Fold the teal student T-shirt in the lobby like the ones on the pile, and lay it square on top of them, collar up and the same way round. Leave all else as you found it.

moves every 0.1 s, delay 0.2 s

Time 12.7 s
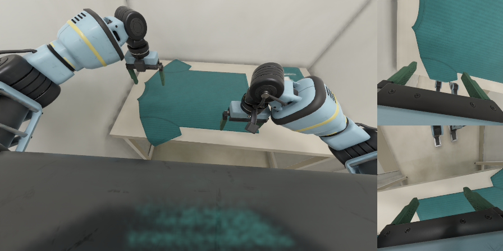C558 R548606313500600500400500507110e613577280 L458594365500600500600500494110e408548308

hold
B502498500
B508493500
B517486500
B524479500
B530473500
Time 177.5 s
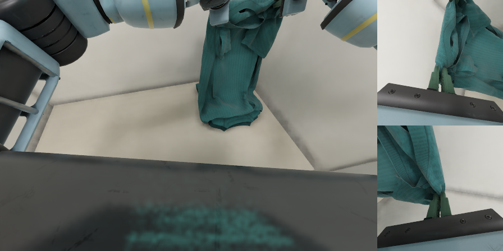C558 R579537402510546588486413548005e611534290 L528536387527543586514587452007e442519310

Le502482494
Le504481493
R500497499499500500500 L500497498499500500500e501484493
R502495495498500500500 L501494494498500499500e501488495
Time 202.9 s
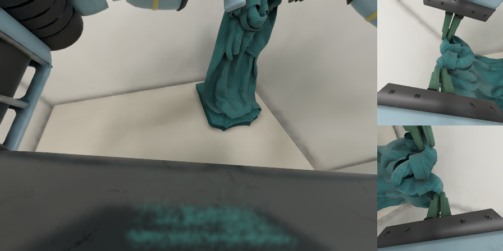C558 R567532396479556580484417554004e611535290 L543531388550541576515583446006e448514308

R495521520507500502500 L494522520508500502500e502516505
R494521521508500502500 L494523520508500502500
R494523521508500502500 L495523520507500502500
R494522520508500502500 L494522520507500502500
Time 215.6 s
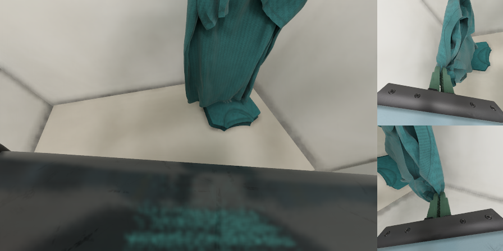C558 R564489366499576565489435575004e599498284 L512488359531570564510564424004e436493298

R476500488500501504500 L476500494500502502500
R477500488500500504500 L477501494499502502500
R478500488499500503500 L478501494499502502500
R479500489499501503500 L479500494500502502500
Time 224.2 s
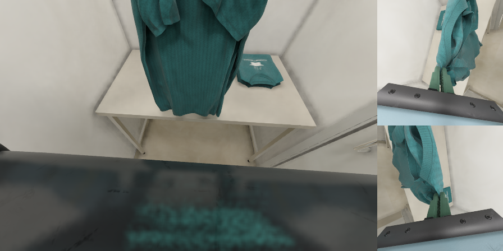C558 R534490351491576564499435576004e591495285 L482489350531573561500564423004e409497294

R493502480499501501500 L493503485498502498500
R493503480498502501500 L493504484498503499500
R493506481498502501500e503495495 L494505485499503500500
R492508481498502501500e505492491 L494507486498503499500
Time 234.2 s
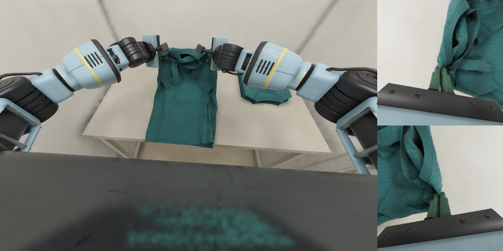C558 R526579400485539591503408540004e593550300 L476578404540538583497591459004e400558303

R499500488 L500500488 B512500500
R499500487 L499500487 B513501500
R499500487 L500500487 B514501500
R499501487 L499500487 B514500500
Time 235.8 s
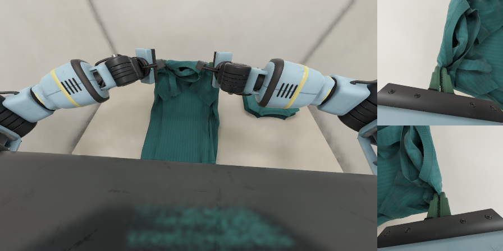C558 R525579374485539591503408540004e605552295 L475578377540538583497591460004e386562293

R499499483e503486499 L499500484e494498495 B517501501
R499499484e502484500 L499499484 B516501501
R499501485e502485500 L500501484 B515500500
R500501485e501486500 L500500484 B515500499
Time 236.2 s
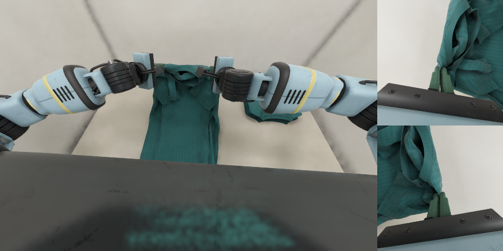C558 R525579367485539591503408540004e606547294 L474578370540538583497591459004e383562291

R500499485e501485500 L499499485 B515500500
R499500486e500486500 L499500486 B515501500
R499500487e499488500 L499500487 B514501500
R499499487e499488500 L500500487 B513501500
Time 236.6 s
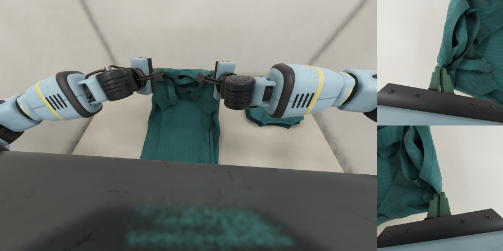C558 R525579360485539591503408540004e607541294 L474579363540538583497591459004e381563288

R500500487e499490500 L500501487 B512500500
R500500488e499491500 L500499488 B512500500
R500500489e497491501 L500499490 B511500500
R499501490e498492501 L499500491 B510500500
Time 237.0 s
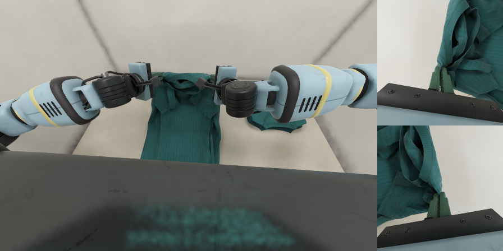C558 R525579355485539591503408540004e606536294 L474579358540538583497591459004e380563286

R499499491e499494500 L499500491 B509500500
R500498491e498494500 L500499491 B509501500
R500500492e499495500 L500501492 B508501500
R500501494e499497500 L499501494 B506500500
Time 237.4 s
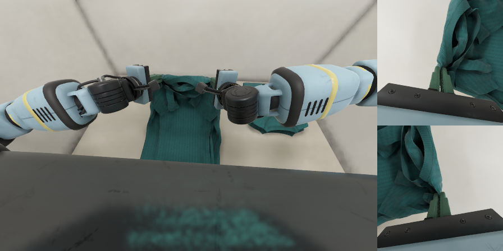C558 R524579350485539591503408540004e606533294 L474578353540538583497591460004e378563285

R500500495e499497500 L500499495 B505500500
R500500495e500498500 L501499494 B504500500
R499499497e500498500 L500499496 B504500500
R499500498e498499501
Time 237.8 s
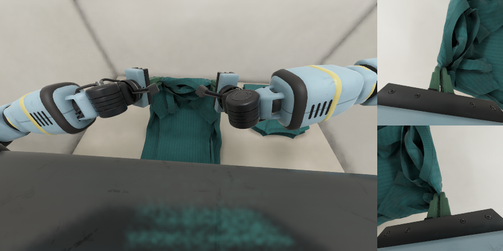C558 R524579347485539591503408540004e605532293 L474579351540539583497591459004e378563284

R500500499
L500499499
hold
hold
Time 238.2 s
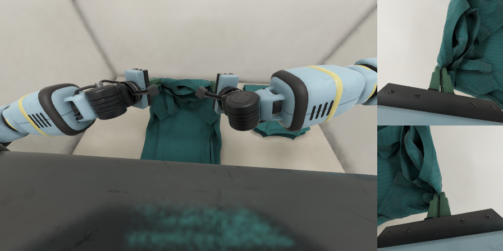C558 R524579346485539591503408540004e605531293 L474579350540539583497591459004e378563283

hold
hold
hold
hold
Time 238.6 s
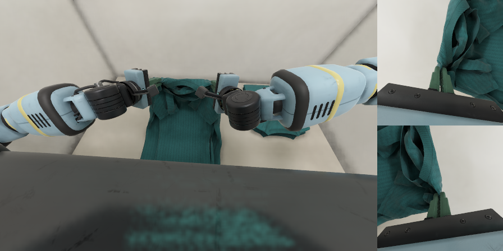C558 R524579347485539591503408540004e605531293 L474578350540538583497591459004e378563284

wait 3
R500501501 L500501501
R501505504497502499500 L500505504497500500500
R501510508494504498500 L501509508494499500500
R501513511492506498500 L501512511492499500500
R502515513491506497500 L501515512491500500500
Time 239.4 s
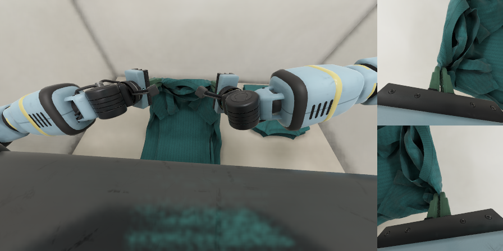C558 R525580348487542590503410543004e604531294 L474580351540541582497590456004e378563285

R502516514491506497500 L501516514491500500500
R502517514490506497500 L502517515491500500500
R502519515490506497500 L502519516491501501500
R502521516490505497500 L501520517491500501500
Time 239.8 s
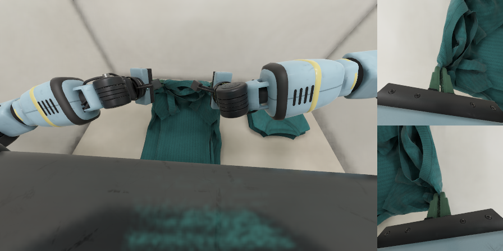C558 R525587354497554584504416555004e598532297 L474587357539552576497583445004e382563288

R502522518491503498500e488504505 L501522517491500501500
R502522519492501499500 L501523518491500501500
R502524519492500500500 L501523519492500500500
R502526518493500501500 L501525519493500500500
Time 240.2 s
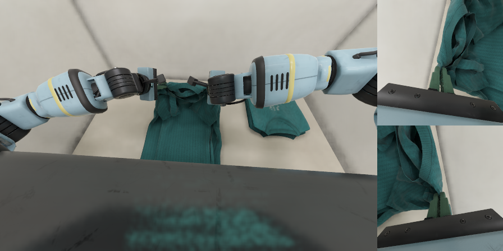C558 R526597362505566575504425566004e593535300 L475596365539562568496575434004e386563292

R502524519494500501500 L501525519494500500500
R501524519494500500500 L501525520495500500500
R501524519495500500500 L501525520495500501500
R501524519495500501500 L501526519495500501500
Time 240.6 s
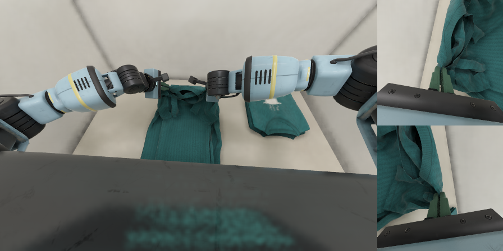C558 R527608370504574567505432574004e588541301 L476607373539569561496568426004e392566296

R501525518495500501500 L501524518495500500500
R501524518495500500500 L501523517495500500500
R501523517495500500500 L501522517495500501500
R501521516495500501500 L501522516495499501500e520501510
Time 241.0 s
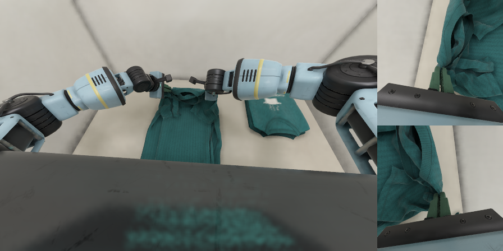C558 R527619378504579561505439579004e582548303 L476618382538574555495562421004e400568300

R502520515496500501500 L501520515495500500500
R502518514496500500500 L501518514496500500500
R501517512496500500500 L501517512496500500500
R500516511497500500500 L500516511496500501500
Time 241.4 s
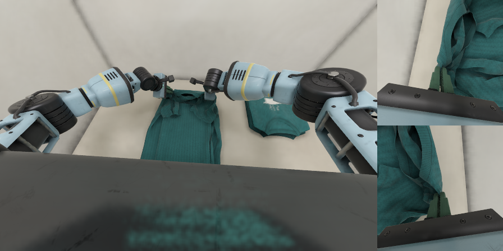C558 R528628385504583555506445583004e574555303 L477628389538578550495555417004e409569303

R500514510497500500500 L500514511497500501500
R501511509 L501512509498499500500
R500506505499500500500 L501507505
R500503501 L500502501499500500500
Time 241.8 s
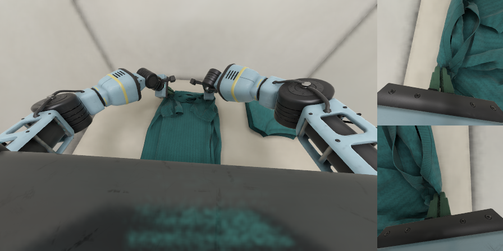C558 R528635390504586550506449586004e566560303 L477634394537581545494551414004e418572305

hold
R500500500
hold
hold
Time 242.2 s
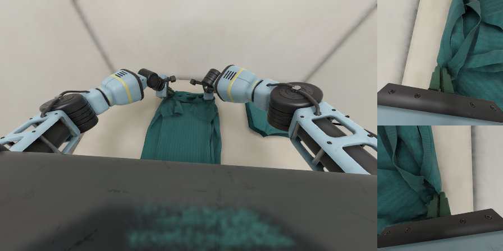C558 R528636391504586550506450586004e565561303 L477635394538581545495550413004e419572305

L500501500
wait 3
R500498500500500500514 L500498500500500500514
R500495500500500500530 L500496499500500500529
R501494500 L500494499
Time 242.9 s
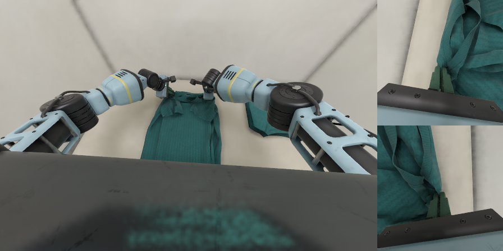C558 R528636391504587550506450586004e565561303 L477635394538581545495550413012e419572305

R501495499500500500526 L500495499500500500518
R500495499 L500495500
R500495499500500500506 L499494499500500500506
R504492496 L496491497500500501500
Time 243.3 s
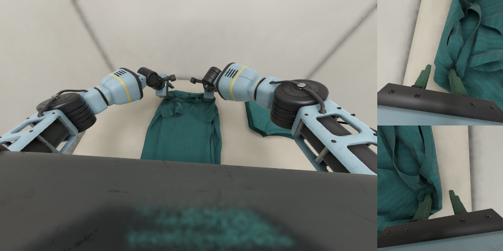C558 R528633391504586550506450586044e567559303 L477633394537581545495550413044e417571305

R508488494 L492488496
R512484493 L489484494500499501500
R513482491 L486482492500499502500
R515479490e525479499 L484480492500499502500
